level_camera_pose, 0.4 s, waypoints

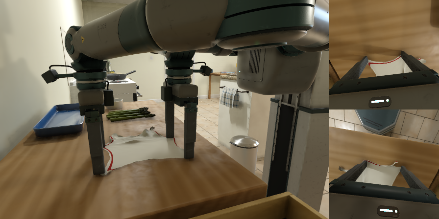R 34 222 504, -1 100 0, 31 0 -95, 128. L -165 222 441, 1 100 0, -28 0 96, 126. Base. Camera 235, 0 24 97, 100 2 0
R509555376499600500531500405128 L459555360501600500472500596126 B500500500

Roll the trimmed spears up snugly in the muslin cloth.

R510557377500600500531500405128 L458557360500600500472500596126
